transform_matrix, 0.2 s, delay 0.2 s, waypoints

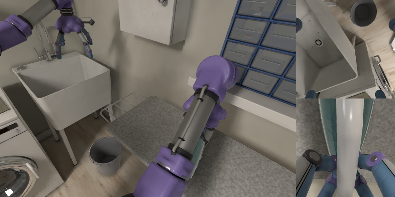R 680 -450 1006, 12 1 -99, 78 61 10, 4, tips 0 -12 173, 9 0 172, 0 11 173, -9 -1 173. L 807 307 1142, 6 11 -99, -2 -99 -11, 195, tips 0 110 179, 110 0 179, 0 -110 179, -110 0 179. Camera 244 -458 1463, 70 36 -61, 48 -88 3
right matrix: -0.610 0.783 0.120 0.680 0.789 0.614 0.008 -0.450 -0.067 0.099 -0.993 1.006; gripper: 0.004; thumb: 0.000 -0.012 0.173; index: 0.009 0.000 0.172; middle: 0.000 0.011 0.173; ring: -0.009 -0.001 0.173
left matrix: 0.998 -0.017 0.062 0.807 -0.024 -0.993 0.111 0.307 0.060 -0.113 -0.992 1.142; gripper: 0.195; thumb: 0.000 0.110 0.179; index: 0.110 0.000 0.179; middle: 0.000 -0.110 0.179; ring: -0.110 0.000 0.179

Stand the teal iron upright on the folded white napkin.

right matrix: -0.611 0.785 0.101 0.679 0.789 0.614 0.004 -0.450 -0.059 0.082 -0.995 1.002; gripper: 0.000; thumb: 0.000 0.001 0.165; index: -0.011 0.001 0.158; middle: 0.000 -0.007 0.159; ring: 0.013 0.000 0.158
left matrix: 0.998 -0.017 0.062 0.807 -0.024 -0.994 0.111 0.307 0.060 -0.112 -0.992 1.143
